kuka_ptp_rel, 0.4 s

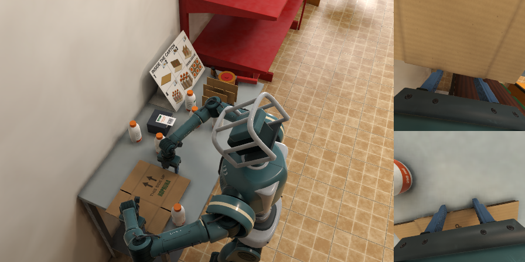R joints 71 27 -94 89 -108 78 -23, 459 -99 873, 0 -1 -100, -100 4 0, 61. L joints 87 44 -119 90 -93 59 -44, 471 254 863, 0 1 -100, -100 4 0, 71. Torso joints 475. Base. Camera -73 765 2432, 25 -58 -78, -92 -39 -1

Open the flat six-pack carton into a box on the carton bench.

R: PTP_REL {A1 0.00, A2 -0.17, A3 0.02, A4 -0.01, A5 -0.02, A6 0.08, A7 0.15}
L: PTP_REL {A1 0.05, A2 0.08, A3 -0.08, A4 -0.04, A5 -0.07, A6 0.12, A7 -0.19}
